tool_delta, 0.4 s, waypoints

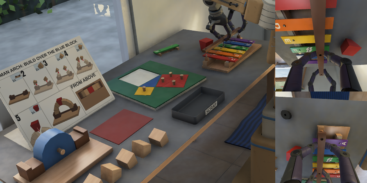R 408 661 1807, -5 100 -6, 75 0 -66, 13, tips 0 -15 145, 0 15 145. L 321 660 1712, 22 94 26, -76 -1 66, 13, tips 0 13 144, 0 -16 145. Base. Camera 749, -6 46 89, 99 13 0

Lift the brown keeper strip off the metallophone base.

R501500495500500501488t500523488i500467482 L499500496501501501487t500467478i500547463 B500500500
